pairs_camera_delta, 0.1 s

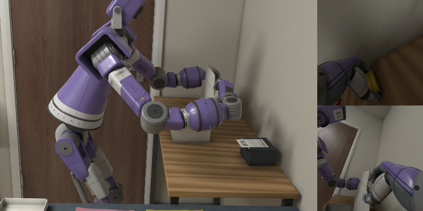R 235 -53 1671, -26 19 95, 30 -92 26, 42, tips 15 18 124, 21 75 125, 4 75 125, -12 76 121. L 378 24 2178, -6 94 33, -99 0 -17, 65, tips 15 -9 124, 21 -88 125, 4 -90 125, -13 -90 122. Base. Camera 748, 6 -94 -33

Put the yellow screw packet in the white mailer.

R: position x=+0 y=+0 z=+0 grip=+1 thumb thumb_x=+0 thumb_y=+0 thumb_z=+0 index index_x=+0 index_y=+0 index_z=+0 middle middle_x=+0 middle_y=+0 middle_z=+0 ring ring_x=+0 ring_y=+0 ring_z=+0 | L: position x=-8 y=-19 z=-5 rotation rx=+0.2 ry=+0.3 rz=-0.2 grip=-15 thumb thumb_x=+1 thumb_y=-17 thumb_z=-1 index index_x=+0 index_y=+9 index_z=+0 middle middle_x=+0 middle_y=+5 middle_z=+0 ring ring_x=+1 ring_y=+3 ring_z=+0 | base forward=+0 left=+0 turn_left=+0.0
